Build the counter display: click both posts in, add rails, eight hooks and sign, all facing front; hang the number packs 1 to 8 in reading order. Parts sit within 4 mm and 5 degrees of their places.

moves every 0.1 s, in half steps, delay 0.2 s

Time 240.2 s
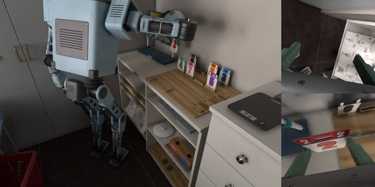C534 R561618585536591523552501414074e560571495 L371757601546580539572441537110e332637574

R444470589
R444470589
R444470589e482500615
R444472587500498500500e482470607
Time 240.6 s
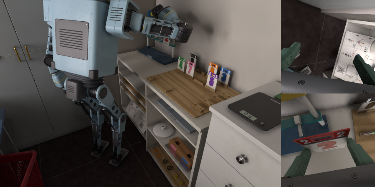C534 R548611604535591523552501415074e561581521 L371757601546580539572441537110e332637574

R444472587e480450600
R446472587e470448598
R446470587500500500500e464446592
R446470587e456456588
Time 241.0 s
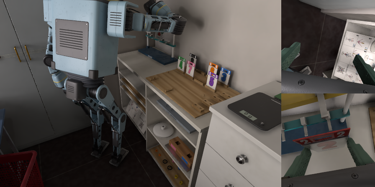C534 R536605624535591523553501415074e556576546 L371757601546580539572441537110e332637574

R449472586e449472584
R454476575500498500500
R460478564
R468482552
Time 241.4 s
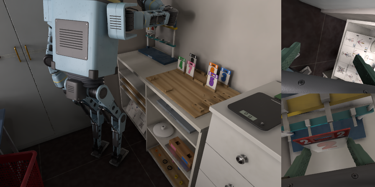C534 R524598645535591522553500415074e544566570 L371757601546580539572441537110e332637574

R475486541
R482488530
R488492522
R493496511
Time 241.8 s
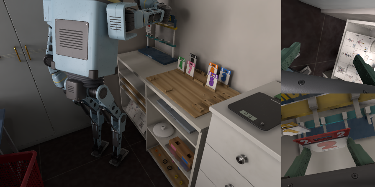C534 R518595654535591522553500415074e537564577 L370757601546580539572441537110e332637574

hold
R500500500
hold
R500504500
R502514501
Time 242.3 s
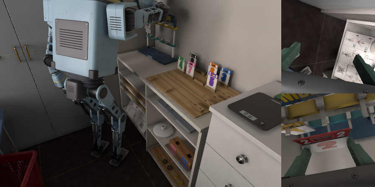C534 R517594656535591523553501415074e535563579 L370757601546580539572441537110e332637574

R504528501
R506540502
R506544502501500498500
R508538502
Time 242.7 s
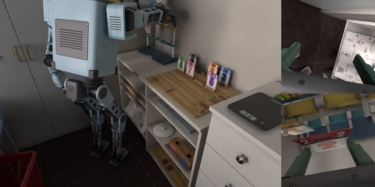C534 R517597656535591522553501415074e535565579 L370757601546580539572441537110e332637574

R509528504e503506497
R513516507
R514506508
R514502510
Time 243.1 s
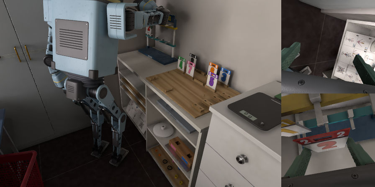C534 R519606657535591522553500415074e535569578 L371757601546580539572441537110e332637574

R514500510
R514500510
R516500510
R514500510
